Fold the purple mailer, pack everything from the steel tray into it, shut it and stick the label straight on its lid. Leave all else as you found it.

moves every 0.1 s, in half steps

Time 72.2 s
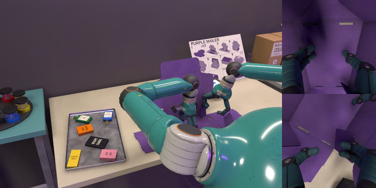C528 R589660509470595503419473552046t500468630i512531630m488531630e673601474 L556670484500600499469501595070t500544646i512456646m488458646e495605441

R505502505498502500500 Lt500502500i500499501
R561480500498484500500 Lm500497500
R592476509494488503500
R598486521488504504500
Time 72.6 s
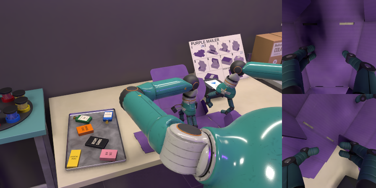C528 R598658510469595500418473550046t500468630i512531630m488531630e680599471 L556670484500600499469501595070t500544645i512456646m488458646e495605441

R599494533479518509500 Lm500497501
R596498537474526516500
R578500523463532523500e537504477 Li500498501
R553496505454538531500
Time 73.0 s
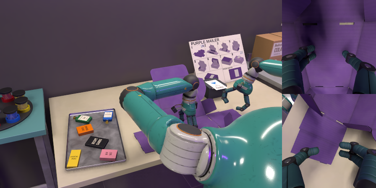C528 R618656516457590488431476569046t500468630i512531630m488531630e690600466 L556670484500600499469501595070t500544645i512456646m488458646e495605441

R540494494452540533500
R535496489452538535500
R533496487451538537500
R529496488452536535500
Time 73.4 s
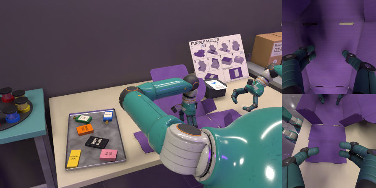C528 R625654513430568476460491591046t500468630i512531630m488531630e697604460 L556670484501600499469501595070t500544645i512456646m488458646e495605441

R518498496471522520500
R506500499489508508500
hold
hold
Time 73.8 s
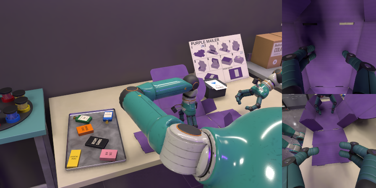C528 R627653512422557475470500595046t500468630i512531630m488531630e699606458 L556670484501600499469501595070t500544645i512456646m488458646e495605441

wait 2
R498504502
R498504500
R500504500
hold
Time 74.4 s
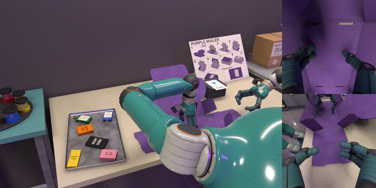C528 R627654512422557475469500595046t500468630i512531630m488531630e699607458 L556670484501600499469501595070t500544645i512456646m488458646e495605441

hold
Rt500499500
Rt500491505i500509506m500509506
Rt500469509i500532511m500533511
Rt500448503i500556504m500557504
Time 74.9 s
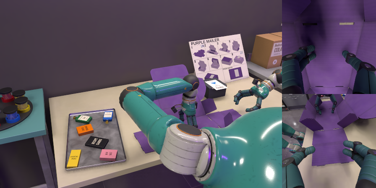C528 R627654512422557475469500595085t500449638i512551640m488551640e699607458 L556670484501600499469501595070t500544645i512456646m488458646e495605441

Rt500445493i500558493m500558493
Rt500462489i500538489m500537489
Rt500480490i500517491m500517490
Rt500491494i500507495m500507495
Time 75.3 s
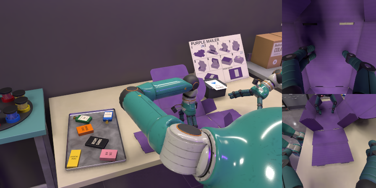C528 R627654512422557475469500595126t500401628i512599631m488599631e699607458 L556670484501600499469501595070t500544645i512456646m488458646e495605441

hold
R492506503500498500500t500500501i500499500m500499500
R459522510499484504500i500498501
R423540515495472509500t500501500i500501500m500500499
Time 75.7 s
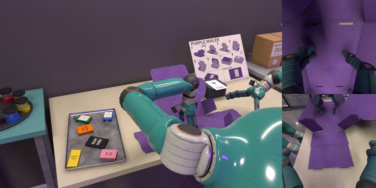C528 R621657512423555468462500593126t500399627i512599631m488598631e695609461 L556670484500600499469501595070t500544645i512456646m488458646e495605441

R405548517493466511500t500501501i500499500m500501500
R407546515495466511500t500500499i500499500m500503498
R417536501497476508500t500499500i500499500e394528539
R428526488501488506500t500498499i500503498m500502499
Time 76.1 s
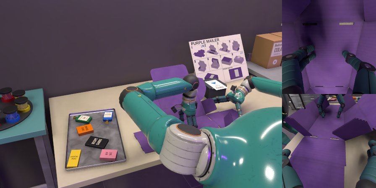C528 R603665513427548451444499583126t500399627i512599631m488600630e670620473 L556670484501600499469501595070t500544645i512456646m488458646e495605441

R438520478
R445516471504500501500m500501499
R467510466504502501500
R488506457505502503500
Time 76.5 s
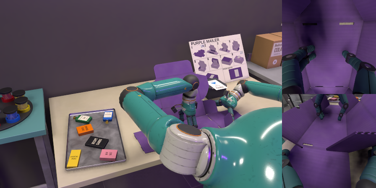C528 R593667506427549453444496583126t500398626i512603628m488602629e671622472 L556670484501600499469501595070t500544645i512456646m488458646e495605441

R504502453507504505500
R509502452506506503500e567492472
R492502459503520504500e563490471
R472502470499534504500t500503502m500497502
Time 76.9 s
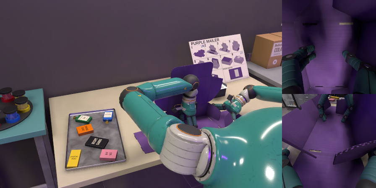C528 R593667498420548464455491589126t500398626i512604627m488601629e685621465 L556670484500600499470501595070t500543645i512456646m488457646e495605441

R471494482496528503500t500502501i500497502m500498501
R481488491494512501500t500504502i500495504m500497502
R486486498494500499500
R488482502495496497500t500504503i500498502
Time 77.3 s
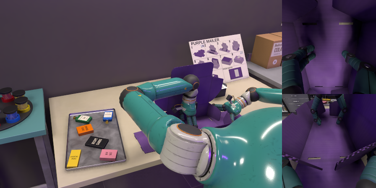C528 R590666497417547471465496594126t500401627i512602629m488598631e690620463 L556670484500600499470501595070t500543645i512455646m488456646e495605441

R488480504495496497500t500502502
R491480505495496497500
hold
R493494505t500503503i500495504m500498502
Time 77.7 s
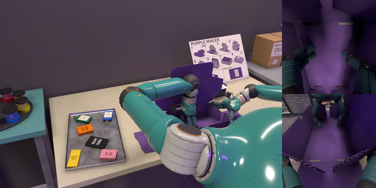C528 R590663498418547468463499593126t500401628i512603628m488598632e688619464 L556670484500600499470501595070t500543645i512455646m488457646e495605441

hold
hold
hold
Rt500503502i500498501
R494498501500500500500 L500510500502494500500t500504501m500498501
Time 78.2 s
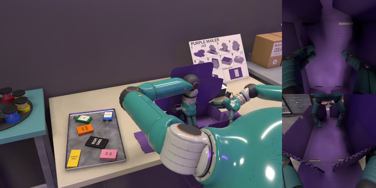C528 R590663498418547468463499593126t500402629i512601630m488596633e688619464 L556670484500600499470501595070t500543645i512455646m488457646e495605441

L498486500502488500500t500505501i500498501m500497501
R494498501 L494452499502488500500t500503500i500499500m500498500
Rt500503503m500498501 L487416496
L482406490502500500500t500498500i500502500m500502500
